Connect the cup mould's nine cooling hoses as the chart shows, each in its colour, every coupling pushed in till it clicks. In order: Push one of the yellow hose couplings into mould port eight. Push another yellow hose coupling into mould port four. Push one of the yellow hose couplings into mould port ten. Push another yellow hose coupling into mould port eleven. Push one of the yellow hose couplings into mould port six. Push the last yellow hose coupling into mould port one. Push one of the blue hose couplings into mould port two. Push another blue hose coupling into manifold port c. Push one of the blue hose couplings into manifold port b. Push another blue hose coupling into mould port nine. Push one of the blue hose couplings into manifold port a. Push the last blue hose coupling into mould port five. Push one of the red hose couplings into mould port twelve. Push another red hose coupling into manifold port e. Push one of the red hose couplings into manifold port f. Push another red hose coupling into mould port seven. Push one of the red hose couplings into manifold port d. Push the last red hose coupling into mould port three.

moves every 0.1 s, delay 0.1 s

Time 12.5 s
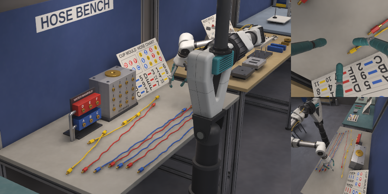C523 R545751882486595529403481512060t500464700i531518700m469518700e635661818

hold
hold
hold
hold
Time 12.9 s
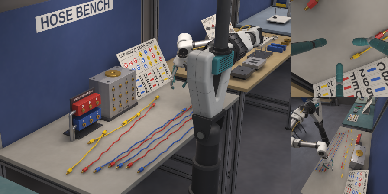C523 R547752881491596526402487512060t500464700i531518700m469518700e634662819

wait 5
R491502503500502500500
R482507509500504500500
R469514518500508500500
R460520525500511499500
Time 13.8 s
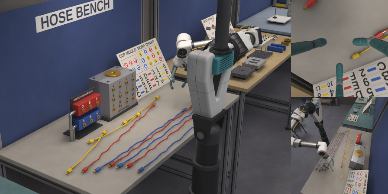C523 R544753882491596526402487514060t500464700i531518700m469518700e629666821

R453523528500513499500
R450524530501513500500e432534509
R451523529501513500500
R455521526502512500500
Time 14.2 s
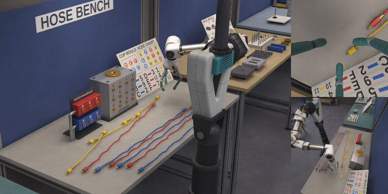C523 R531761891495596526404488527060t500464700i531518700m469518700e609677824

R463518521502511500500
R471513516502508500500
R482507510501505500500
R491503505501503500500
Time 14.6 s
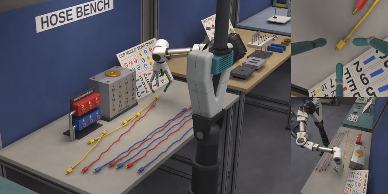C523 R520766898498596528408488537060t500464700i531518700m469518700e594682824

hold
hold
hold
hold
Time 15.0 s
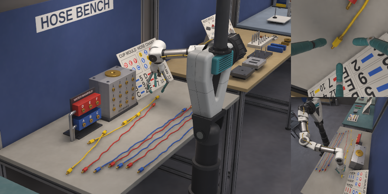C523 R518767900499596528409488539060t500464700i531518700m469518700e592682824

R498508499t500503500i497498500m503498500
R495518500t500509500i493496500m507496500
R494526501500501500500t500513500i489494500m511494500
R494528501t500505499i494496499m506496499
R496524500t500519494i476486492m524486492
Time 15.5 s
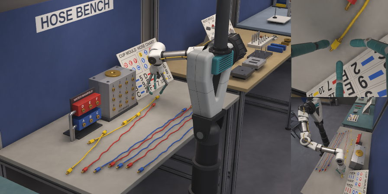C523 R517773900499596528409488539039t500475700i523513700m477513700e588685822

R498518499t500502500i497498500m503498500
R500511499t500512497i486492496m514492496
R500505498t500492503i510506504m490506504
Rt500494502
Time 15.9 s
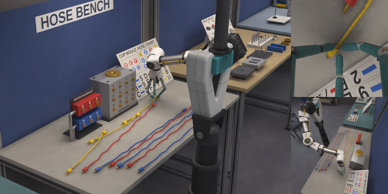C523 R516778901499596528409488539016t500484698i512507697m488507697e586687821

hold
hold
hold
hold
R501501498
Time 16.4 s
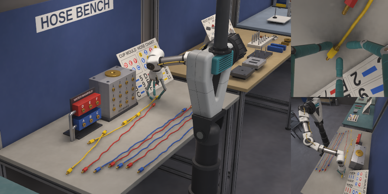C523 R516779900499596528409488539032t500478700i519511700m481511700e585688821

R501503498
R501505498
R500506499
R500506499
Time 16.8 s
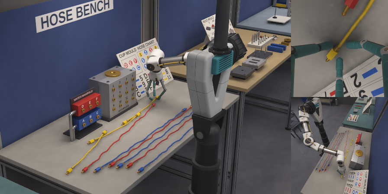C523 R516781900499596528409488539032t500478700i519511700m481511700e585688821

R501506498
R501498498
hold
hold
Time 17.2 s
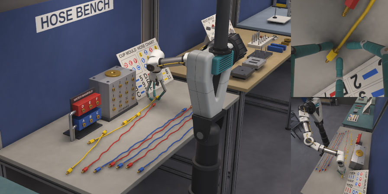C523 R516781900499596528409487539031t500478699i518511699m481511700e585689821

Rt500499500
hold
Ri502500501
Rt500505500i497498500m504498500
R500499498i496497500
R500500498t500505500i496497500m505497500
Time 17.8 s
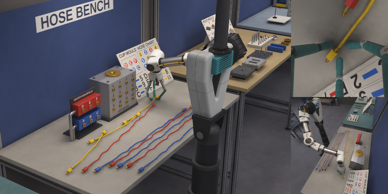C523 R516781900499596528409488539031t500479699i519511700m481511700e585689821

R500501498t500505500i496497500m504497500
R501502498t500505500i496498500m504497500
Rt500505500i496498500m505497500
Rt500499500i497498500m501500500
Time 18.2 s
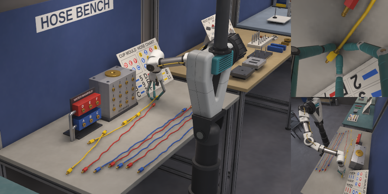C523 R516781900499596528409488539016t500486699i512507699m487507700e585689821

Rt500499500i497497500
Ri496497500
hold
Ri496497500
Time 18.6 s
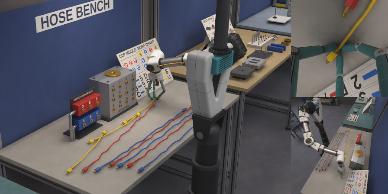C523 R516781900499596528409487539013t500486699i509506699m487508700e584689821

Ri496497500
Ri496497500
Ri495497500
R501496498i495496500
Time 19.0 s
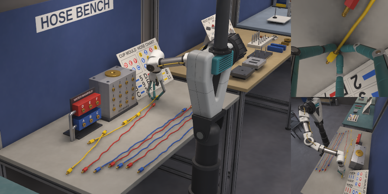C523 R516781900499596528409487539012t500486699i507505700m487508700e584689821

R500483498i495496499
R500469494500497500500i494495499
R499458486500490500500t500512496i485490492m515490494
R500458477499483500500t500525490i471482482m530482485
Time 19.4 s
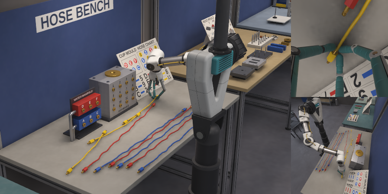C523 R516777900499596528408488538009t500485700i502502700m488507700e588687822

R500465470498478499500t500522491i474484484m524486488
R499473467498476499500t500525490i469482481m524486487
R498480466498475499500t500529487i463479476m529483483
R498483465498475500500t500532486i460477474m532481481
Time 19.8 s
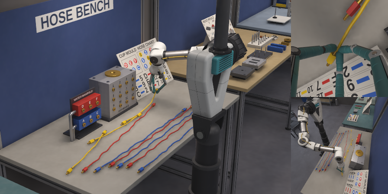C523 R515767892494596526402489518000t500488699i502501699m496503696e598682824

R498484465499474500500t500533485i460476473m533480480
R499484465499474500500i459476472m533480480
R498484465500474500500t500534484i458475471m534480479
R498484465500474501500t500535483i457475470m535479478
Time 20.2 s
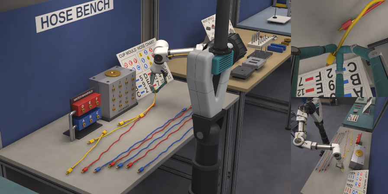C523 R514763883488596523401489495000t500488699i502501699m497502696e604680824

R498484465500474501500t500536483i456474469m536479477e522486500
R499484465501474501500t500537482i455474468m537478476e522485500
R499485465501474501500i455473467m538478476
R498485465502474502500t500538481i454473466m539477475
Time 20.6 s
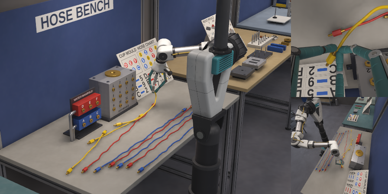C523 R513758871481596519407488465000t500488698i502501699m497502696e613675824

R498485466502475502500t500539481i453472465m540477474
R497486467502475502500t500540480i452472464m541476473
R494488472502475502500t500540479i451471463m541476472
R489491479502475502500t500541479i451471462m542475471
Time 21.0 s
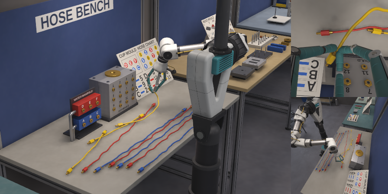C523 R512755863475595516418488444000t500488698i501501699m497502696e617672823

R483495489502476502500t500542478i450470461m543475470
R479499498502478501500i450470460
R478502506501482501500
R481503508500486501500
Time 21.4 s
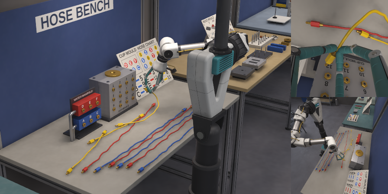C523 R507753858469595510437488424000t500488698i501502699m497502695e615673824

Rt500537482i455473467m538478476
R494500503t500530487i463478476m530483484
R498499500501499500500t500522491i472483483m521488490
Rt500520492i474484485m518489492
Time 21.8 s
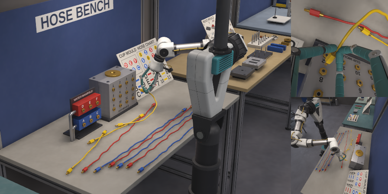C523 R503754860468594507444487418000t500488698i501502699m497502695e613674824

Rt500521492m519489491
Ri473483484m520488490
R498499499500499499500t500523491i471482483m522487490
R491499501498498497500t500524490i470482482m523486489
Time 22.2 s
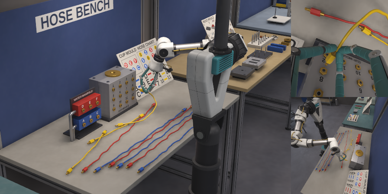C523 R503754860468594508444488418000t500488699i501502699m496502696e612674824

R485499504497497495500t500525490i469481481m524486488
R483499506497497496500t500526489i468481480m525485487
R483498507i467480479m526485486
R487498506t500527488i466479478m527484485
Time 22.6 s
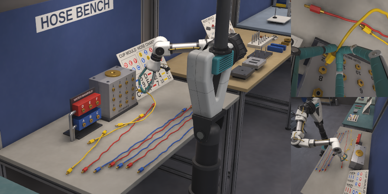C523 R499755862472596504446488417000t500488698i501502699m496502696e604676825

R489497506t500528488i465479478m528484485
R489497506t500529487i464478477m529483484
R488498506t500530487i463478476m530483483
R487497507t500531486i462477475m531482482
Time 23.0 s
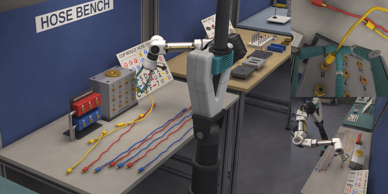C523 R496754864472596504446488417000t500488698i501502699m496502696e601676825

R486496507t500533485i459476472m534480480
R484495508t500537482i455473467m538478476
R483495507t500541479i451471462m542475471
R483494507t500543477i449469459m544474469
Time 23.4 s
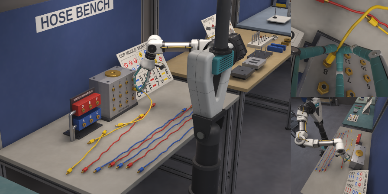C523 R493754866473596503446488417000t500488698i501502699m497503695e596677825

R484494507
R486494505
R488494504
R491495502
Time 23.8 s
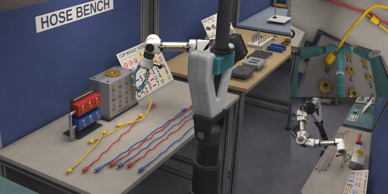C523 R492754866474597503446488417000t500488698i502502699m497503695e593678825

R494496500
R497497499
R499497498
hold
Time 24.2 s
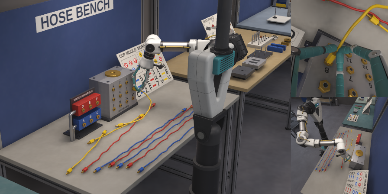C523 R492754866473596504446488417000t500488698i501502699m497503695e595677825

R498497498
hold
hold
hold
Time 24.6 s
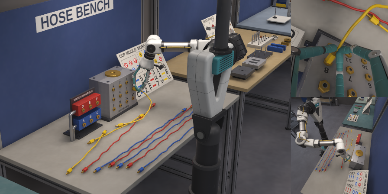C523 R492754866473596504446488417000t500488698i501501699m497502695e596677825

R503488495t500540479i452472463m541476472
R508478491t500520490i475485482m521488488e514488503
R512469483501497500500t500491500i511506498m489506502
R513466474501493499500t500477501i530517500m473516504
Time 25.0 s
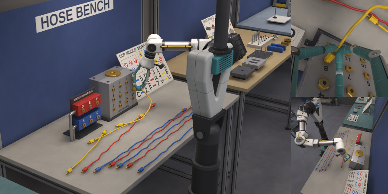C523 R493752865472596504446488417000t500487698i501501699m495501695e597677825

R506474464501487498500t500474503i531520502m472519505
R494492460500481498500t500485501i520512502m482511502
R482506459499477497500t500497500m495503500
R477512458499476497500
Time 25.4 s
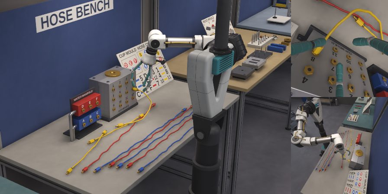C523 R494745856473596501458489410061t500463699i532519699m468518699e602673826

R477513457500475498500
R477513456500475499500
R477515457500475499500
R477516458499475499500
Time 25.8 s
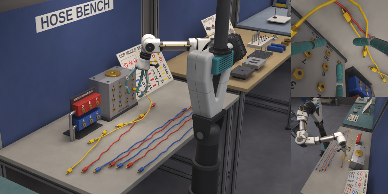C523 R486750841476597494485490402061t500464699i532519699m468518699e594677826

R477518459499475500500
R478521460499475500500
R479524461499475501500
R479527462499475501500e475513493
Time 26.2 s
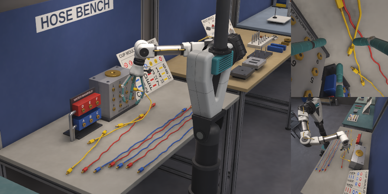C523 R480757829479597487511489401061t500464699i532519699m468518699e586681824

R481527465499476502500e476512493
R483527469499477502500e477511493
R486523474499481502500
R489519480499485502500
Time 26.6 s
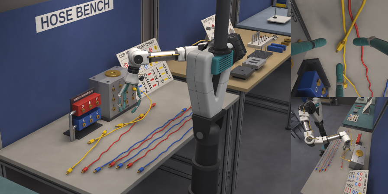C523 R475764820481596481532488406061t500464699i532519699m468518699e580683822

R494512487499491501500
hold
R499501496
hold
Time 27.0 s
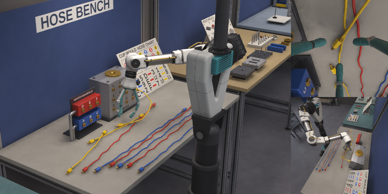C523 R473768816483596478542487410061t500464699i532519699m468518699e576686821

hold
hold
R502509496t500502500i498499500m502499500
R503520493t500508500i493496500m507496500
R504529492t500512500i490494500m510494500
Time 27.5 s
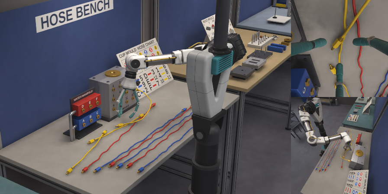C523 R473771815482596478542487410055t500467699i529517699m471517699e576687821

R503531493t500511500i490494500m510494500
R502527496t500510498i487492497m513493497
R501522497t500501500i499500500m500500501
R501514498t500505499i494497499m505497499
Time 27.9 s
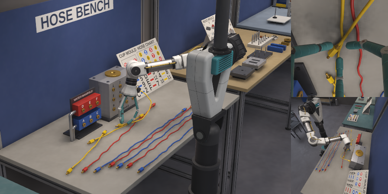C523 R474779814483596478542487410026t500480698i516509698m484510698e576690819

Rt500498502i503502502m497501502
Rt500498501
Rm497502501
Ri504502501
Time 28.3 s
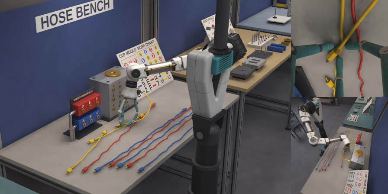C523 R473781814482596478542487410029t500479699i517510699m481511700e576691818

Rt500497501
Rt500501501i500499501m503498500
R501501499t500504501i497498501m505497500
R501502499t500505500
Rt500506500i496497500m505497500
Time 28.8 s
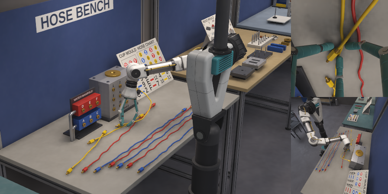C523 R473781814482596478542488410022t500483700i514509700m485509700e576691818

R501503498500499500500t500506500i496497500m505497500
Rt500505500i496497500m505497500
Rt500500499i496497500m500500499
R501503497500500500500t500499500i496496500
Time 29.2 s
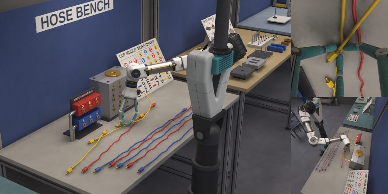C523 R473781814482596478543488410015t500487700i511508700m488508700e576691818

Ri496496500
R500502498i496496500
Ri496496500m499500500
Ri496496499
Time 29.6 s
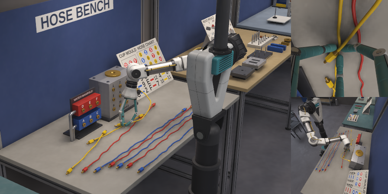C523 R473781814482596479543488410012t500487699i507505700m487508699e576691818

Rt500499500i495496499
hold
R501499497i496497500
R501487498i495497500
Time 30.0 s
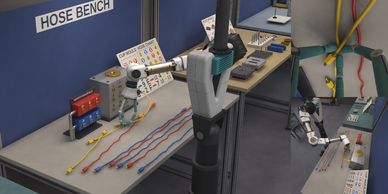C523 R473781814482596479543488410010t500487699i504503700m486508699e576691818

R504473500500502500500i495497500
R512457510501508500500t500508497i488493494m510494496
R523448521501515499500t500525490i470482481m530482486
R533448530502521499500t500528488i466480478m532481484
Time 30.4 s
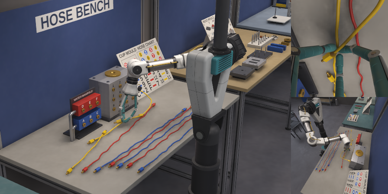C523 R475774815481596480539488409003t500487699i502501700m492505697e578689820

R538452536502525499500t500521492i473483484m519489491e547471514
R541457538501527500500t500521492i471482483m519490491e549473511
R541459539501528501500t500526489i466479478m525487487
R541461539501528501500t500530486i461476473m530484483
